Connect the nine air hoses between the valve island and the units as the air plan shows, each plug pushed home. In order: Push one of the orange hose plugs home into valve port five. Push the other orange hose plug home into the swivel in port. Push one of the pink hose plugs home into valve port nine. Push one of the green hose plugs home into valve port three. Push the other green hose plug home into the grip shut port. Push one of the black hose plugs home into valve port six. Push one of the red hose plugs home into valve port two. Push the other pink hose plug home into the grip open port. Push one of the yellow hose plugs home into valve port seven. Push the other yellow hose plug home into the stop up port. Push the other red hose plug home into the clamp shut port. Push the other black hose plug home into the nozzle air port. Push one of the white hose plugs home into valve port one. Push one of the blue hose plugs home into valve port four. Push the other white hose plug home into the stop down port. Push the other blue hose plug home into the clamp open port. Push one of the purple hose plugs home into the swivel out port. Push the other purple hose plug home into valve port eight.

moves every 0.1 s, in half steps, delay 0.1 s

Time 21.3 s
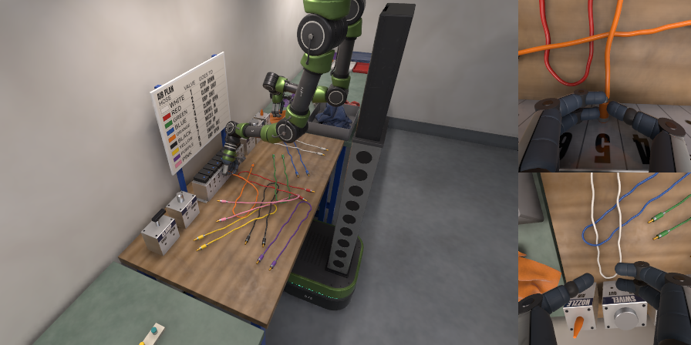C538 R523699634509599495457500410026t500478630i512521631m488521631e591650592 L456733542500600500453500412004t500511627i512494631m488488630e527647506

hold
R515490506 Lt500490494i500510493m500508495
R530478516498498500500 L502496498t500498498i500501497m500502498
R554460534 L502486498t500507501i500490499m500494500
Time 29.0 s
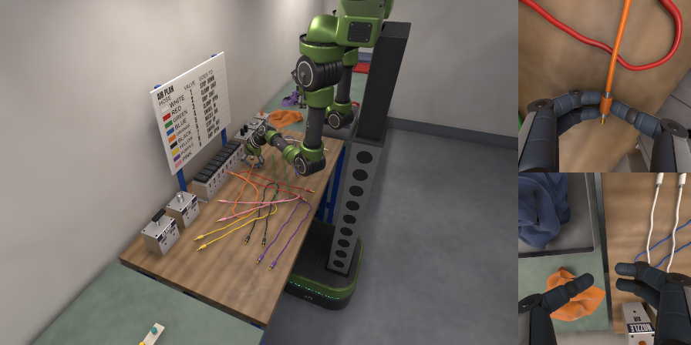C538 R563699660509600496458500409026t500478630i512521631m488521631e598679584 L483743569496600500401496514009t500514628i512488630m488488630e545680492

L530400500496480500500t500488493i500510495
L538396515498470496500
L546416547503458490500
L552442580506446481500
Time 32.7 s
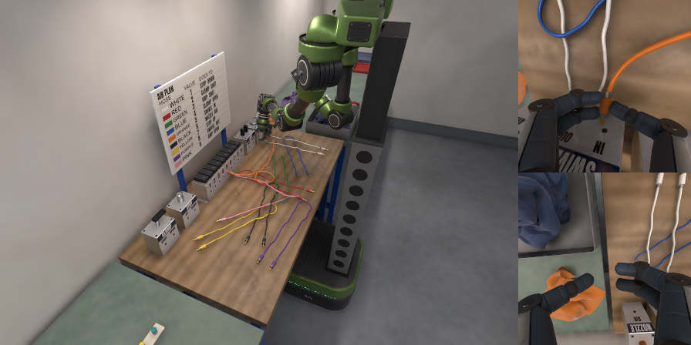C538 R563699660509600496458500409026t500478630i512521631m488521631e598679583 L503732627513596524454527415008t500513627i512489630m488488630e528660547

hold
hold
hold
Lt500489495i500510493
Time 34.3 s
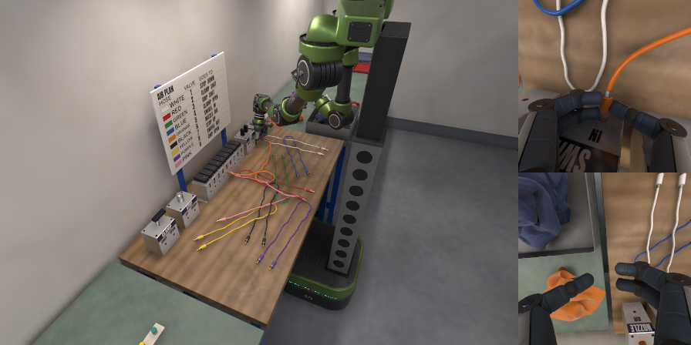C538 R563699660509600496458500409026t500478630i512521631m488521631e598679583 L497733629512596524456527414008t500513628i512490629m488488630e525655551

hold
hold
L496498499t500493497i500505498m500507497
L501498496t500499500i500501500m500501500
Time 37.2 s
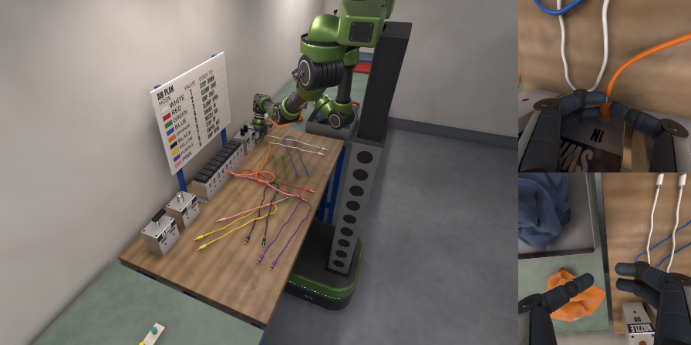C538 R564699660508600496458500409026t500478630i512521631m488521631e598679584 L497733630513596524456527414006t500514627i512493630m488489631e524654553

L500496496
L500496496
hold
hold
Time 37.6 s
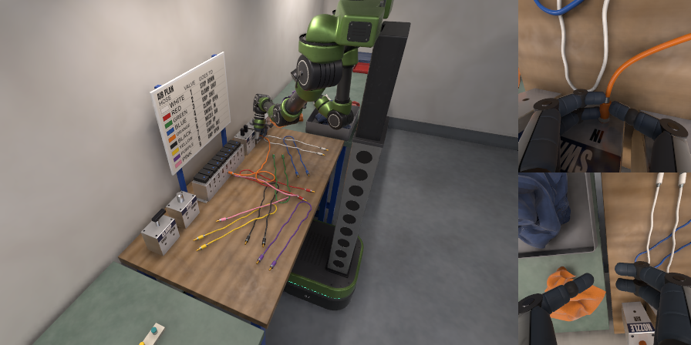C538 R563699660509600496458500409026t500478630i512521631m488521631e597679584 L497733630512596524456527414005t500513627i512493630m488489631e525655551

hold
L502498498
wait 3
Lt500489493i500509494
Lt500495497i500501497m500505496
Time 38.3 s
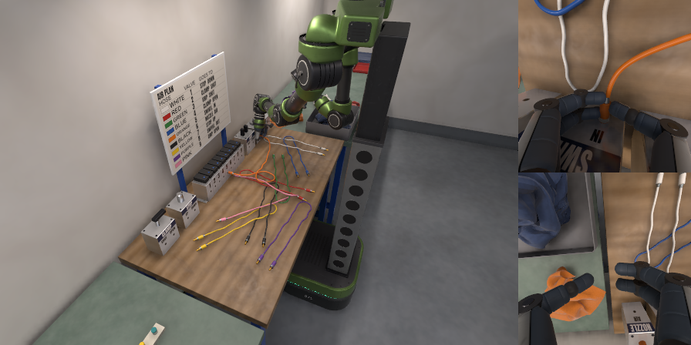C538 R563699660509600496458500409026t500478630i512521631m488521631e598679583 L497733630512596524456527414005t500513627i512494630m488489631e525655551

Lt500504501i500491500m500495499
Lt500508502i500489500m500490500
Lt500509502i500487501m500490500
hold
Lt500503501i500495501m500497500
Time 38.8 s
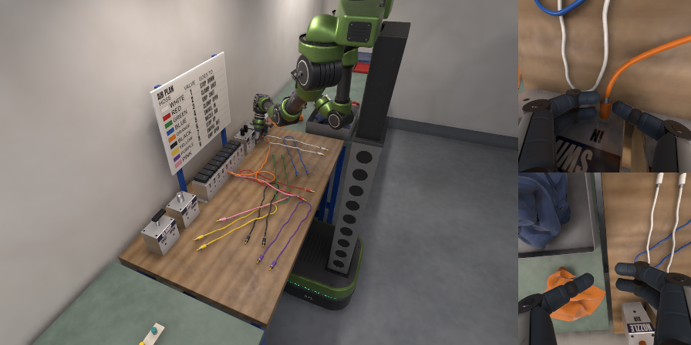C538 R563699660509600496458500409026t500478630i512521631m488521631e598679583 L497733630512596524457527414020t500520629i512484630m488482630e525655551

hold
L500492496
L497476490504500501500t500499500
L493458479504502501500
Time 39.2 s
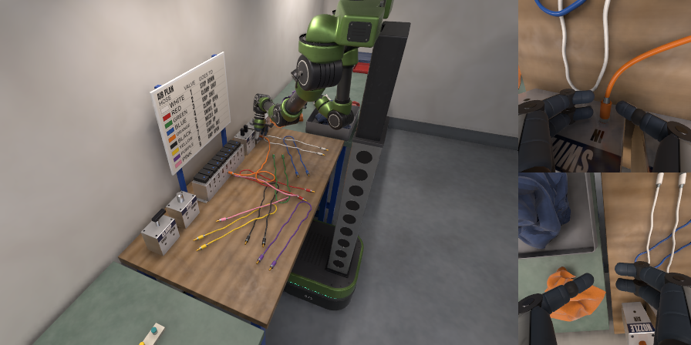C538 R563699660509600496458500409026t500478630i512521631m488521631e598679583 L497733630512596524457527414027t500523630i512479631m488479630e525655551

L488442455504504501500
L481440424504506503500
L472454387503506506500
L462472356503506508500
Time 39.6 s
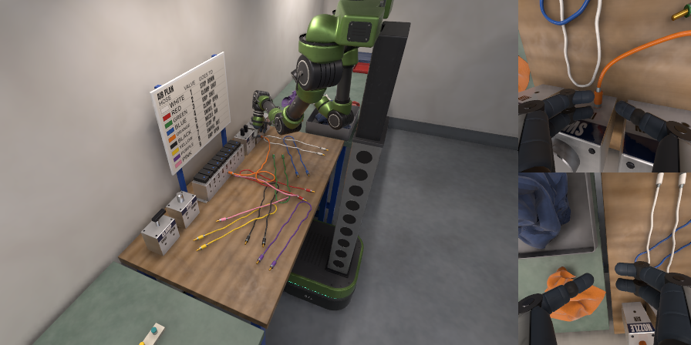C538 R563699660509600496458500409026t500478630i512521631m488521631e598679583 L495725623511596527454529416026t500522630i512479631m488479630e526662543

L460488338501506510500
L456496326499506510500
L456500322495504511500
L456500320493502509500
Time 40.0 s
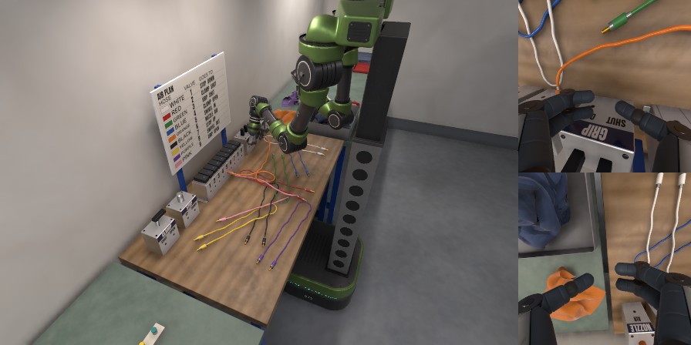C538 R563699660509600496458500409026t500478630i512521631m488521631e598679583 L488722598507596527450527418026t500522630i512479631m488479630e530673523

L456500322489498509500
L458500322485496508500
L458500324481492506500
L458502326476490503500
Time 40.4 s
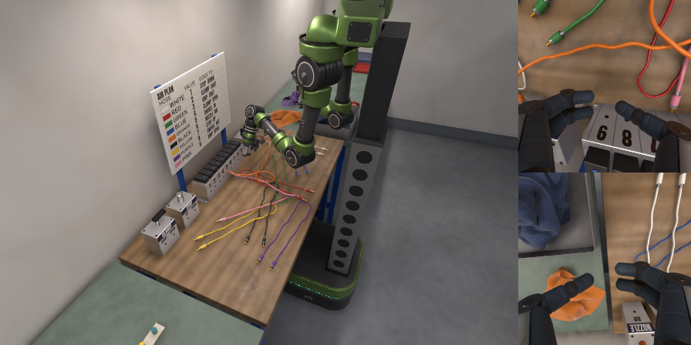C538 R563699660509600496458500409026t500478630i512521631m488521631e598679584 L481722570503597522450521416026t500522630i512479631m488479630e536678504

L461504329474486501500
L465506343476486499500
L472506372480488498500
L479506408486492498500
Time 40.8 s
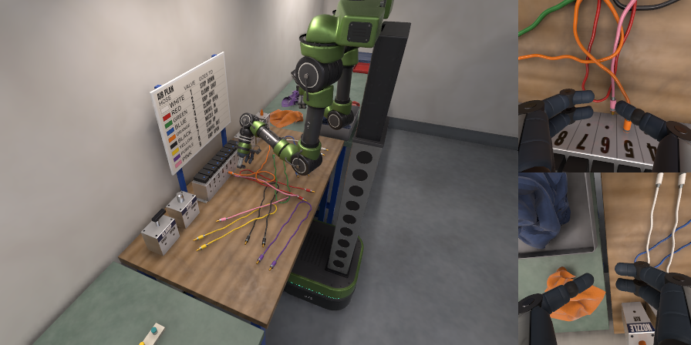C538 R563699660509600496458500409026t500478630i512521631m488521631e598679584 L475723543502599510456510411026t500522630i512479631m488479630e542680495

L487504447
L495502474494498501500
hold
hold
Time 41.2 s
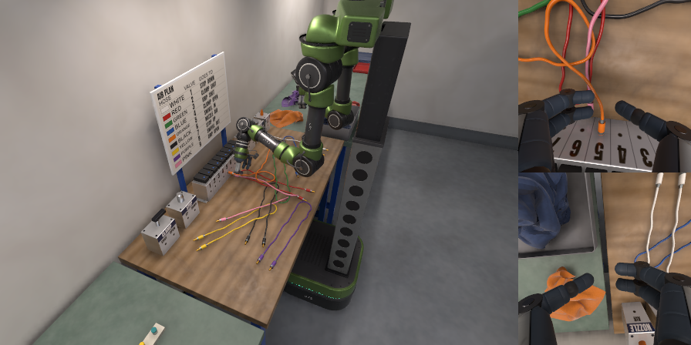C538 R563699660509600496458500409026t500478630i512521631m488521631e598679584 L473723534502600505458506409026t500522630i512479631m488479630e544680492

hold
L497500510t500507500i500494500m500494500
L493498525498500500500i500493500m500493500
L486496548494500503500m500494500
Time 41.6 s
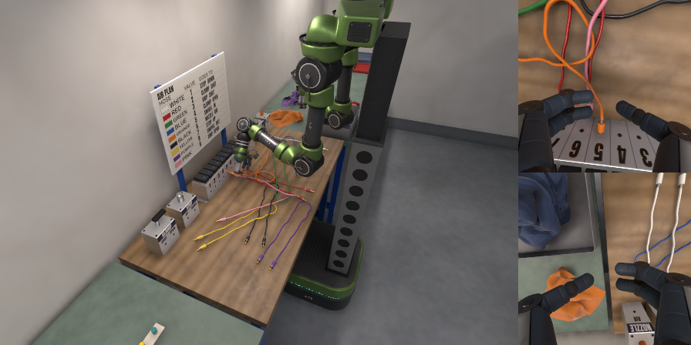C538 R563699660509600496458500409026t500478630i512521631m488521631e598679584 L472724535502600505458505409032t500525630i512477631m488476631e544680492

L481496563492500503500
L481496563492500503500
L486496552494500503500
L492496531
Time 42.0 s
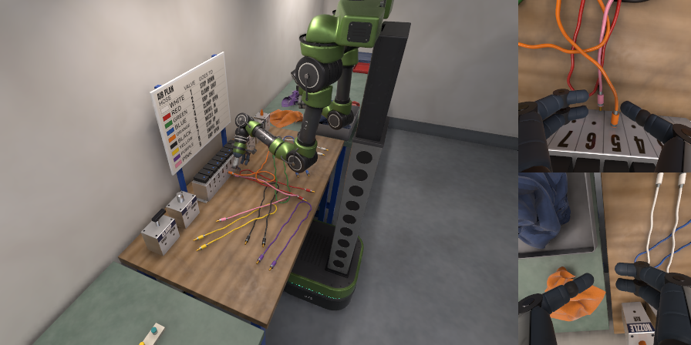C538 R563699660509600496458500409026t500478630i512521631m488521631e598679584 L469723544501600501458501409040t500529630i512472631m488472631e538679499

hold
hold
hold
hold
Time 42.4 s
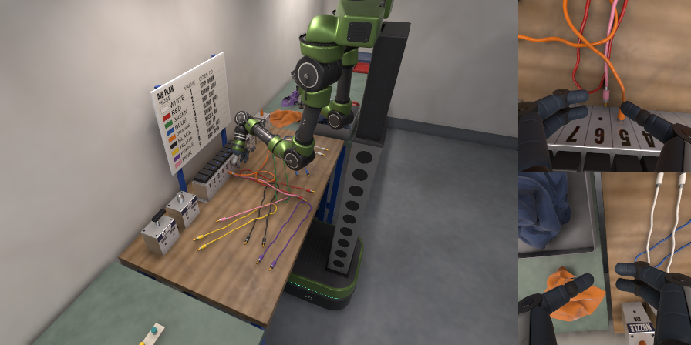C538 R563699660509600496458500409026t500478630i512521631m488521631e598679583 L469723547500600500458500409040t500529630i512472631m488472631e535679501

hold
L503500508502500500500t500508505i500492505m500492505
L504498518504500498500t500516515i500488514m500488514
L508498531508500497500t500523515i500481514m500481514
L509496543511500495500t500523510i500475510m500475510
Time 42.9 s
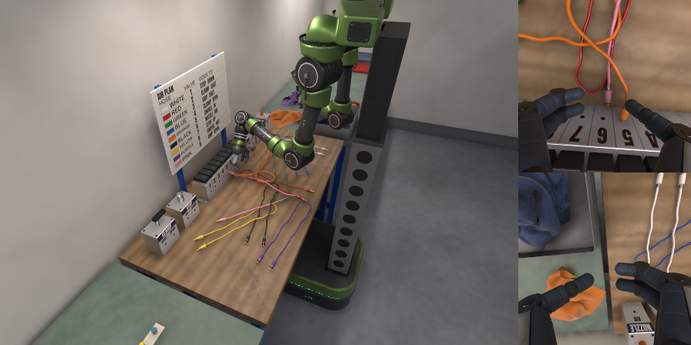C538 R563699660509600496458500409026t500478630i512521631m488521631e598679584 L469723549501600501458501409060t500540639i512462640m488462640e535679502

L510496551515502494500t500526503i500471504m500471504
L511496557515502492500t500521501i500477502m500477502
L509498553515500494500m500487501
L506504548511500495500t500508500i500492500m500492500
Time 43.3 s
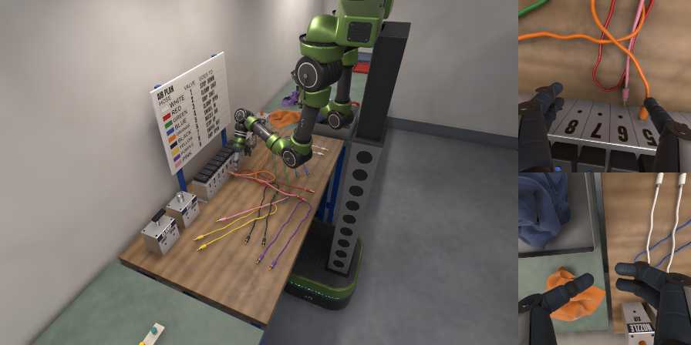C538 R563699660509600496458500409026t500478630i512521631m488521631e598679584 L470723557504600508457509410121t500569646i512431647m488431647e533678505

L504520530t500504500
L500536516502500500500i500498499
L499558504489500505500
L500570500477500511500
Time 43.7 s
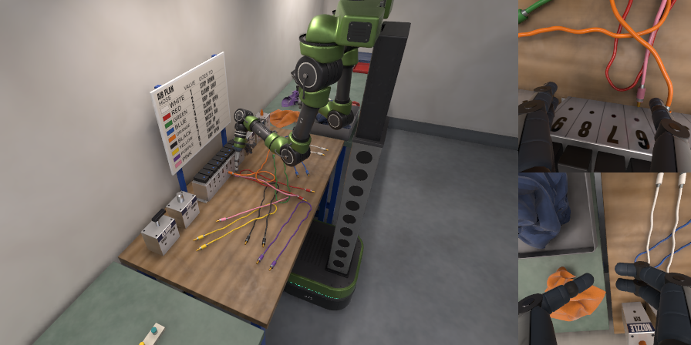C538 R563699660509600496458500409026t500478630i512521631m488521631e598679584 L471726562506599511458513410126t500575646i512426647m488426647e531677507

L500566496477500511500
L499550494485500508500
L497532494
L497520494
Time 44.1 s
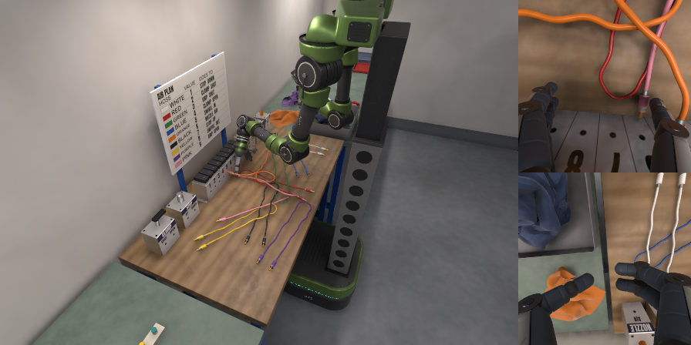C538 R563699660509600496458500409026t500478630i512521631m488521631e598679583 L470736562501600500458501409126t500575646i512426646m488426647e531677510

L499510506
L500504518
L509502537
L514500551
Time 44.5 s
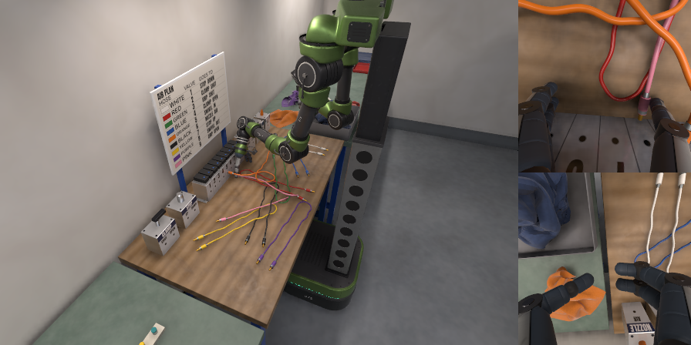C538 R563699660509600496458500409026t500478630i512521631m488521631e598679583 L470738563500600500458500409126t500575646i512426646m488426647e530676511

L524500562
L528498567
L532498565
L531498557
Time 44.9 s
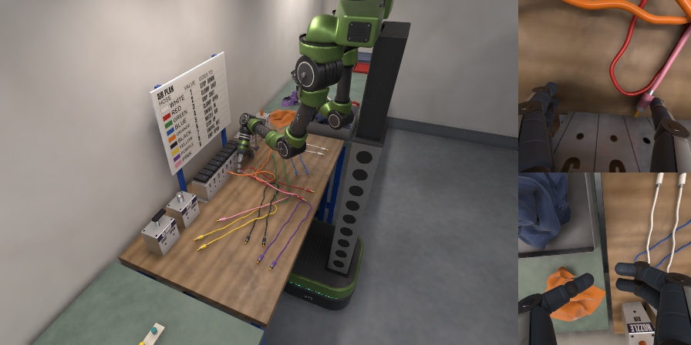C538 R563699660509600496458500409026t500478630i512521631m488521631e598679584 L473738573500600500458500409126t500575646i512426646m488426647e528675516

L523498539
hold
hold
hold
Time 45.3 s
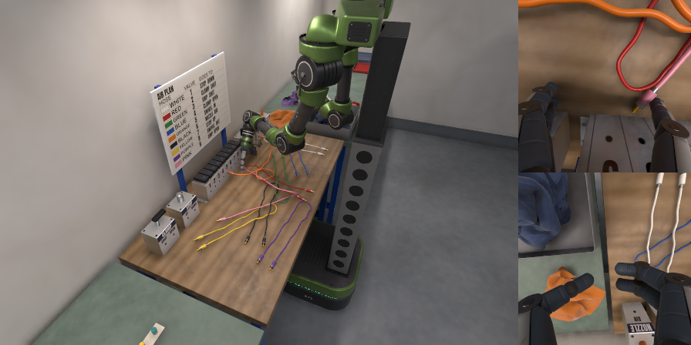C538 R563699660509600496458500409026t500478630i512521631m488521631e598679583 L477738579500600500458500409126t500575646i512426646m488426647e528673521

L502500498
hold
hold
hold
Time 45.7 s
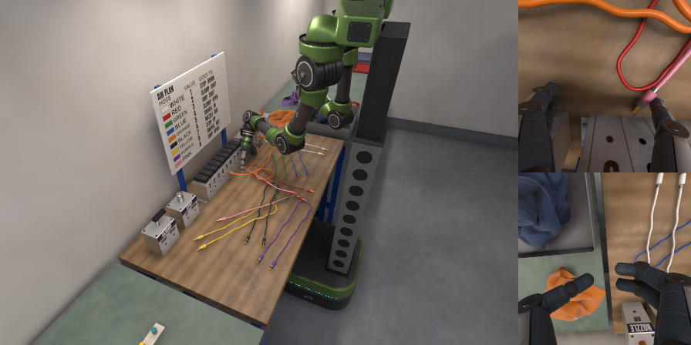C538 R563699660509600496458500409026t500478630i512521631m488521631e598679583 L477738579500600500458500409126t500575646i512426646m488426647e527673521

hold
L497478490506500499500t500492500i500509500m500509500
L492460483510500501500t500488500i500513500m500512500
L486454471507504505500i500512500
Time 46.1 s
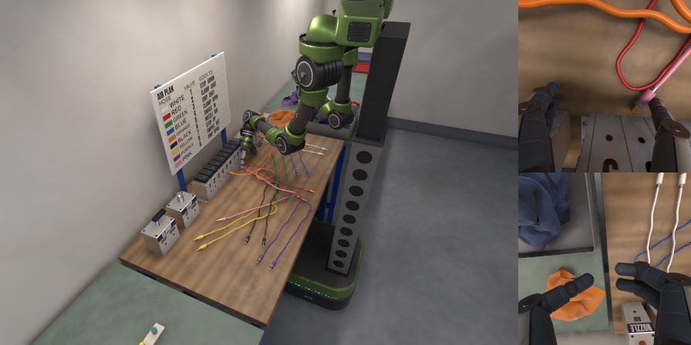C538 R563699660509600496458500409026t500478630i512521631m488521631e598679583 L476737579500600501458501409123t500571646i512431647m488431648e528673521

L481464462501508508500t500490499i500511500m500510499
L478482454497510510500t500490499i500512500m500510499
L476498451499512508500t500489500i500512500m500511500
L478508454499510506500t500488500i500512500m500512500
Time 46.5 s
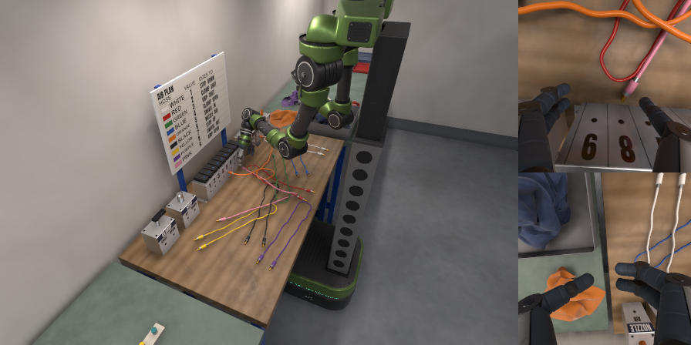C538 R563699660509600496458500409026t500478630i512521631m488521631e598679583 L473732573497600503454501411095t500557645i512446647m488444647e530675516

L481512462500508504500t500488498i500512495m500512498
L489518475500506502500t500488494i500512490m500512494
L494522485t500488488i500513485m500512488
L499528494t500487486i500511488m500512486
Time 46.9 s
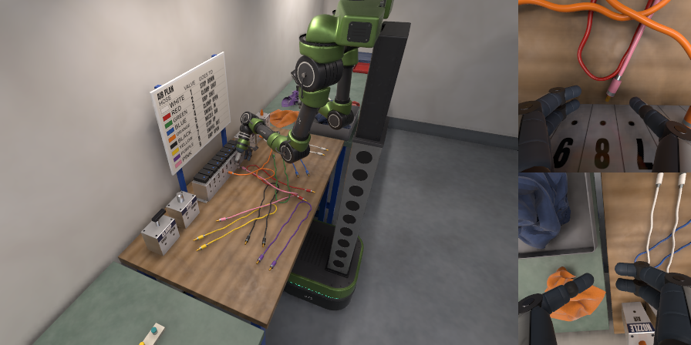C538 R563699660509600496458500409026t500478630i512521631m488521631e598679584 L470734568495600503450500413065t500542642i512462640m488459643e531677511

L500530498t500489489i500510493m500511489
L500532500t500489494i500510497m500510494
L500530498t500490498i500506499m500510498
L502526498t500495500i500505500m500505500
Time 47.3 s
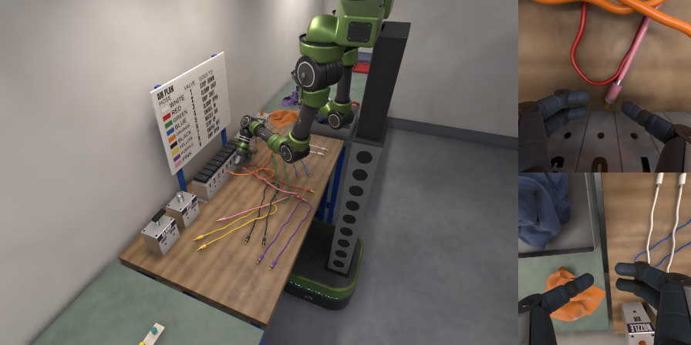C538 R563699660509600496458500409026t500478630i512521631m488521631e598679584 L470739568495600503450500414038t500528630i512475631m488473630e531677511

L501520496500502500500t500495500i500503500m500505500
L507512489500514500500t500497498i500503499m500502499
L514506482500530498500t500498500i500502500m500502500
L519504473498542498500t500497498i500503499m500502499
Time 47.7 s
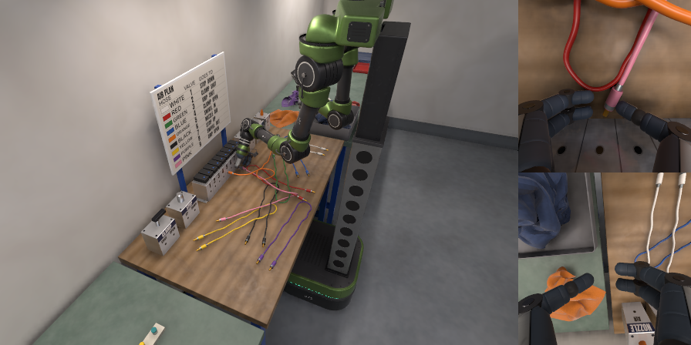C538 R563699660509600496458500409026t500478630i512521631m488521631e598679584 L470742567495600503447500415027t500522629i512478630m488478630e531677511

L519502473498546498500t500494498i500505499m500504499
L508502485t500500501i500500501m500500501
L498504500500514500500t500502502
L493506507t500504502
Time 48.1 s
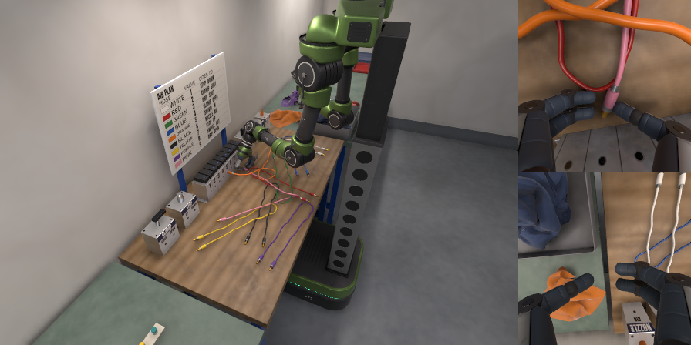C538 R563699660509600496458500409026t500478630i512521631m488521631e598679583 L472743564497600503430500429023t500520628i512480630m488480630e536678505

L495510507500498500500t500503501
Lt500503502
hold
Lt500503503
